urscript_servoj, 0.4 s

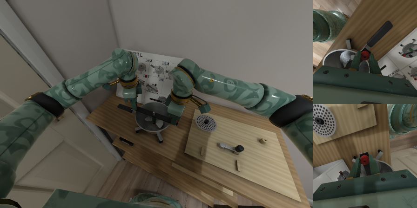R joints 87 18 -78 106 -142 126 150, 421 -32 125, 0 0 -100, -95 32 0, 24. L joints 75 34 -60 105 130 -141 -139, 476 163 126, 0 -1 -100, 97 23 -1, 24. Torso joints 317. Base. Camera 154 12 493, 68 10 -73, 14 -99 0
servoj([1.5114, 0.3192, -1.3598, 1.8461, -2.4862, 2.1970, 2.6196]) # right
rq_move(199) # right
servoj([1.3045, 0.5956, -1.0461, 1.8241, 2.2672, -2.4602, -2.4337]) # left
rq_move(199) # left
set_torso([0.317])
set_base([0.000, 0.000, 0.0000])

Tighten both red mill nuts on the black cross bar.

servoj([1.5167, 0.3143, -1.3678, 1.8370, -2.4801, 2.2020, 2.6071]) # right
rq_move(176) # right
servoj([1.3035, 0.5992, -1.0444, 1.8298, 2.2591, -2.4577, -2.4277]) # left
rq_move(164) # left
set_base([0.000, 0.000, -0.0002])
